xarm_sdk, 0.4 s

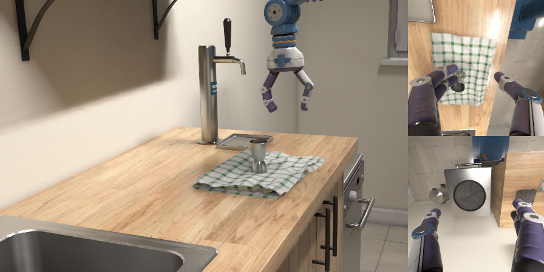R 532 -233 1334, 0 0 -100, 0 100 0, 126, tips 0 -75 146, 12 74 147, -12 74 147. L 472 319 1069, -7 3 -100, -100 1 7, 66, tips 0 42 145, 12 -41 146, -12 -41 147. Camera 76 1709 1340, 40 -88 -23, -91 -41 -4
right.set_servo_cartesian([532.3, -233.3, 1334.0, -179.9, -0.2, -179.8])
right.set_gripper_position(850)
right.move_thumb(0.0, -74.9, 145.6)
right.move_index(11.5, 73.6, 146.7)
right.move_middle(-11.5, 73.6, 146.7)
left.set_servo_cartesian([472.3, 318.6, 1068.7, 176.1, 1.6, -90.4])
left.set_gripper_position(442)
left.move_thumb(0.0, 41.9, 145.3)
left.move_index(11.5, -40.6, 146.4)
left.move_middle(-11.5, -40.7, 146.6)

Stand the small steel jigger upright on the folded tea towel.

right.set_servo_cartesian([532.6, -233.4, 1334.0, -180.0, -0.2, -179.8])
left.set_servo_cartesian([462.3, 298.3, 1075.6, 175.0, 1.5, -90.4])
left.set_gripper_position(446)
left.move_thumb(0.0, 42.6, 145.2)
left.move_index(11.5, -41.5, 146.0)
left.move_middle(-11.5, -41.4, 146.4)
